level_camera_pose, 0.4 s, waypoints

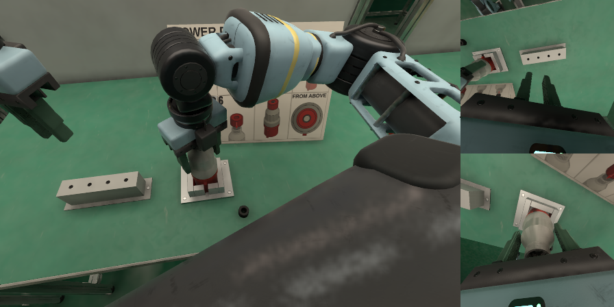R -62 345 240, 0 100 0, 76 0 65, 67. L -276 224 207, 0 100 0, -97 0 23, 22. Camera 454, 0 81 59, 100 0 0
R484586310500600500576500565067 L431556302500600500403500523022

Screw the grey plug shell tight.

R484586310500600500522500598067
